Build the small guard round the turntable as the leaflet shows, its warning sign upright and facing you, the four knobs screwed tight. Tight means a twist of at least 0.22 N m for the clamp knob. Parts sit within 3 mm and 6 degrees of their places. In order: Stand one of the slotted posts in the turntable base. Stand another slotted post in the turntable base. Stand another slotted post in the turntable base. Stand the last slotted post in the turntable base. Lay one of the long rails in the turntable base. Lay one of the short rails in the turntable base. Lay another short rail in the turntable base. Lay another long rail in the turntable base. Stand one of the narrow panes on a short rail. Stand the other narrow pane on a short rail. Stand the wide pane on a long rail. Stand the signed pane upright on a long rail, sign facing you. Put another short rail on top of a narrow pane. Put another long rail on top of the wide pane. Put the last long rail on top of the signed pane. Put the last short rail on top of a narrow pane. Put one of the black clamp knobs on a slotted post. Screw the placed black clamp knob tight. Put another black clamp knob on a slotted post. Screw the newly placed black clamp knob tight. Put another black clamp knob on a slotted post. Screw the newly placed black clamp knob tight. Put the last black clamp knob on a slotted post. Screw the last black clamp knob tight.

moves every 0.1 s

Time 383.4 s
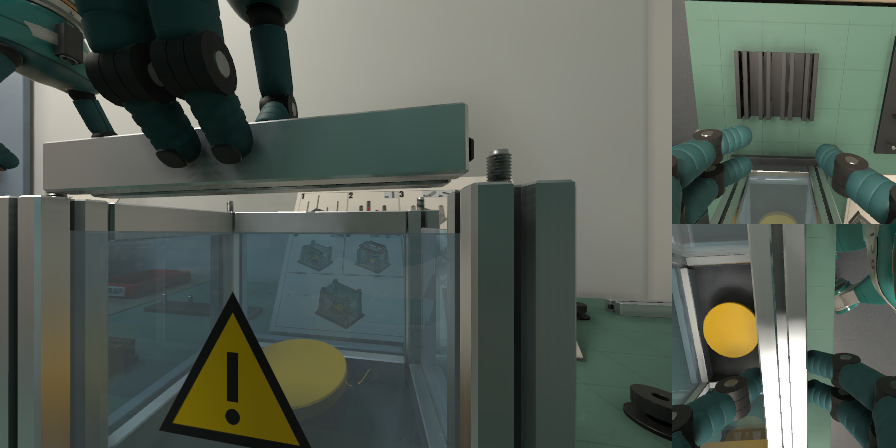C500 R487490275501600498482498402024t500480645i512521646m488520646e556425302 L423483307500600499520501598043t500531645i512470646m488470646e384438245 E483500

R501504500
R500504500
R500504500
R500504500
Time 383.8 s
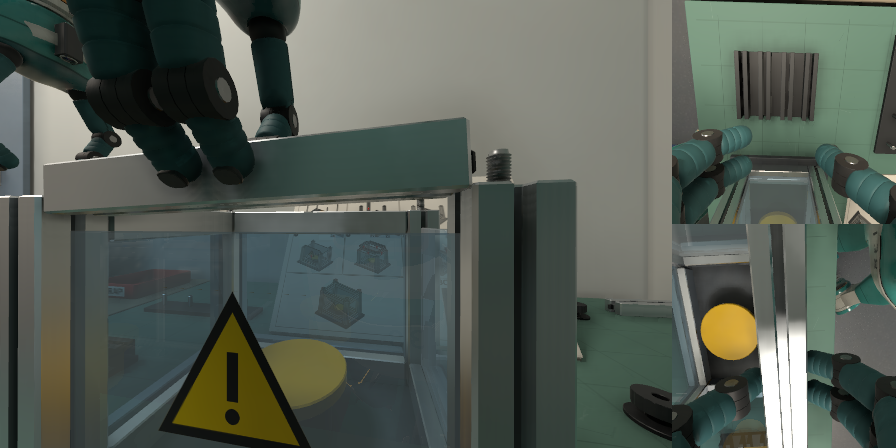C500 R487491275501600498482498402024t500480645i512520646m488520646e556426303 L423483307500600499520501598043t500531645i512470646m488470646e384438245 E483500

R500504500
R500504500
R500504500
R501504500
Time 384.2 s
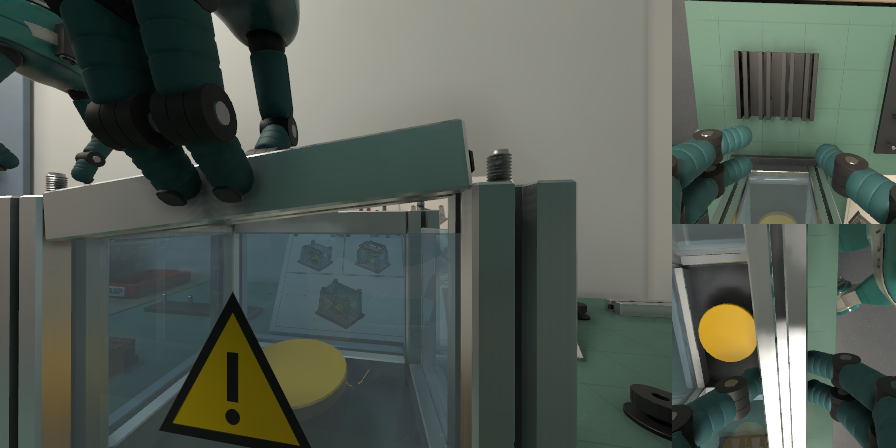C500 R487493275501600498482498402024t500480645i512520645m488520646e556426303 L423483307500600499520501598043t500531645i512470646m488470646e384438245 E483500

R501504500
R500504500
R500504500
R500503500
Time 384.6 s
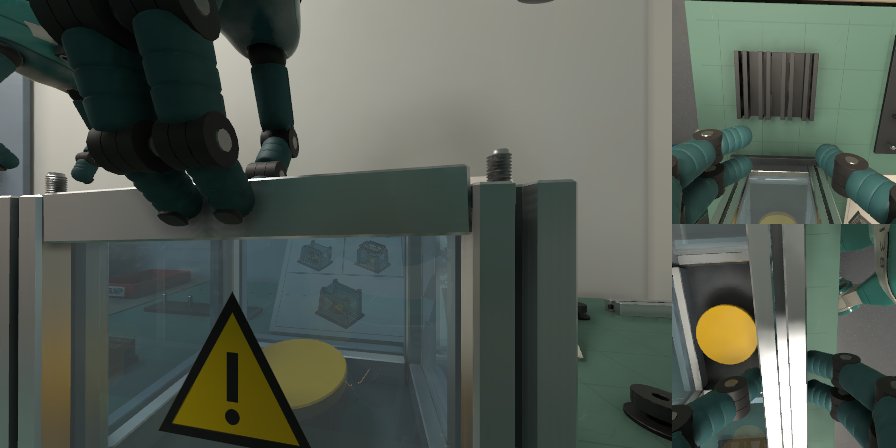C500 R487495275501600498482498402024t500480645i512520646m488520646e555427304 L423483307500600499520501598043t500531645i512470646m488470646e384438245 E483500

R501503500
R501504500
R500504500
R500499500
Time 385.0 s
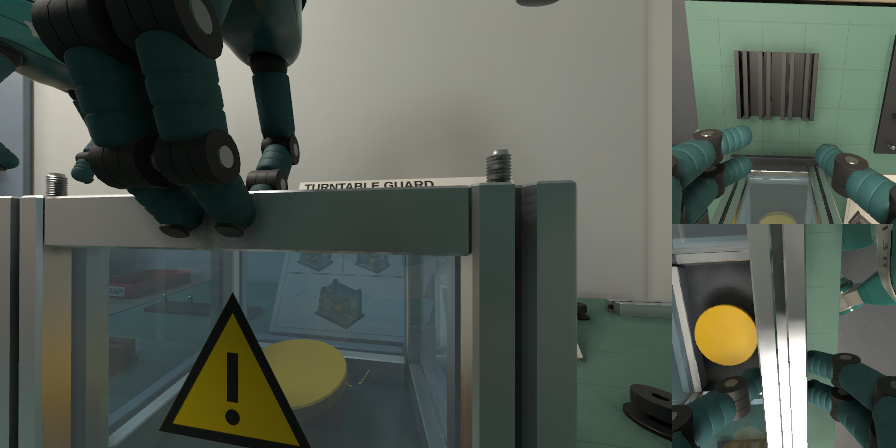C500 R487496275500600498482498402024t500480645i512520646m488520646e556428304 L423483307500600499520501598043t500531645i512470646m488470646e384438245 E483500

hold
R500500500
hold
hold
hold
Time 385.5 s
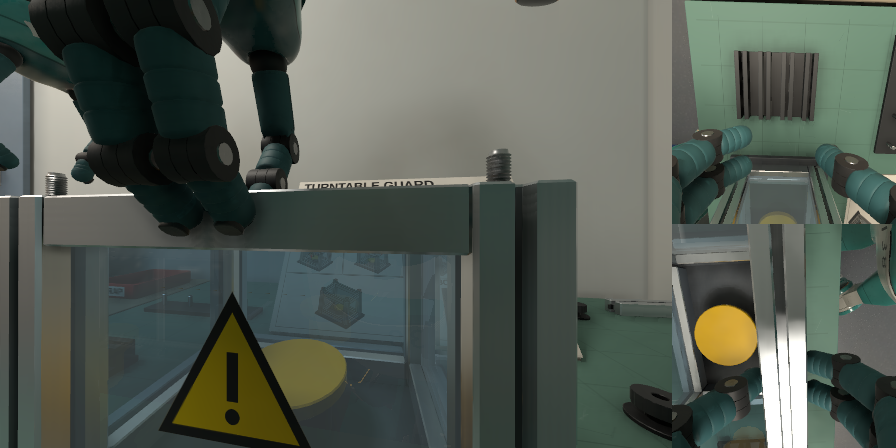C500 R487496275500600498482498402024t500480645i512520646m488520646e555428304 L423483307500600499520501598043t500531645i512470646m488470646e384438245 E483500

Rt500519493i500485495m500484495
Rt500506498i500495499m500495499
Rt500499500i500501500m500501500
Rt500498500i500502500m500502500
Rt500497500i500503500m500503500
Rt500496500i500504500m500504500
Rt500491500i500508500m500508500
Ri500506500
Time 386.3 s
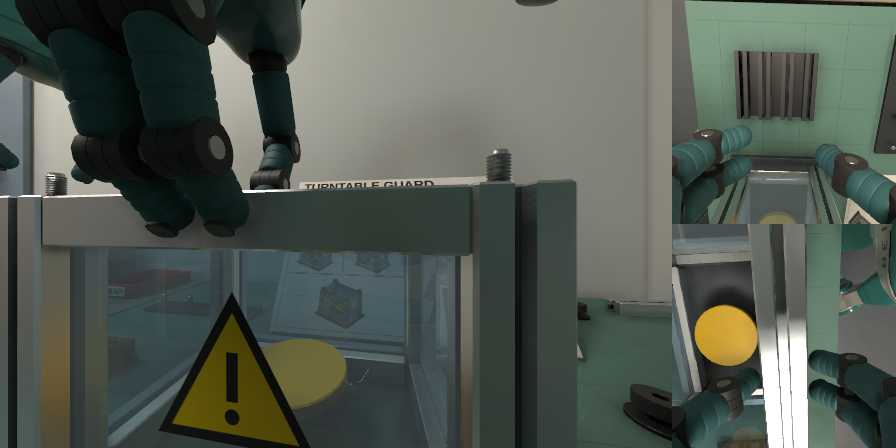C500 R487496275501600498482498402036t500473645i512526646m488526647e555428304 L423483307500600499520501598043t500531645i512470646m488470646e384438245 E483500

hold
Ri500502500
hold
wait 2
R500495500
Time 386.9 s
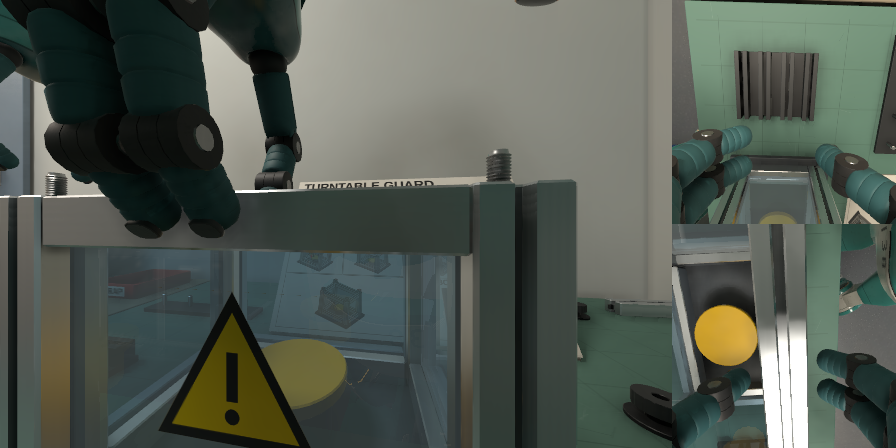C500 R487496275501600498482498402046t500468645i512531646m488531647e555428304 L423483307500600499520501598043t500531645i512470646m488470646e384438245 E483500

R500490500
R500484500
R501480500
R503477501
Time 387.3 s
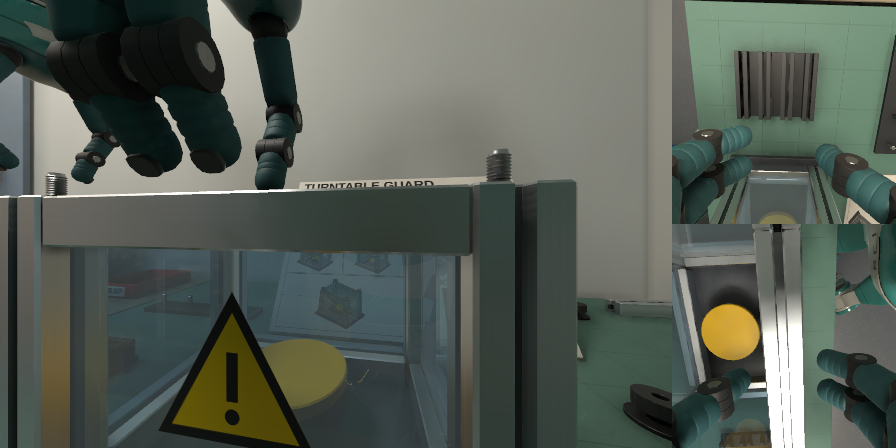C500 R487489275501600498482498402046t500468645i512531646m488531647e557425302 L423483307500600499520501598043t500531645i512470646m488470646e384438245 E483500

R507477503
R519483507
R531491510
R539497513
